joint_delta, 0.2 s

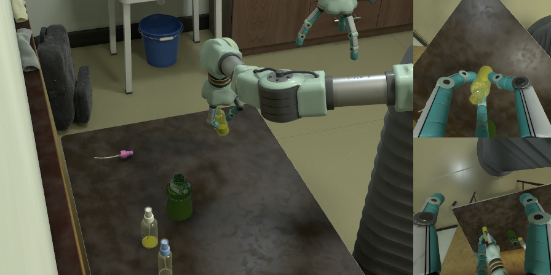R joints 100 18 -81 113 -117 120 147, 390 -22 350, 0 0 -100, 0 100 0, 142, tips 0 -82 147, 71 41 147, -71 41 147. L joints 79 27 -92 68 -112 80 -133, 619 135 130, 8 -24 -97, -87 -48 5, 28, tips 0 20 146, 18 -10 146, -22 -13 146. Torso joints 404. Camera 43 1376 1146, 35 -70 -62, -89 -46 2

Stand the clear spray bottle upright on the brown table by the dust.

L500488461546445470479485t500490496i487505495m514508494
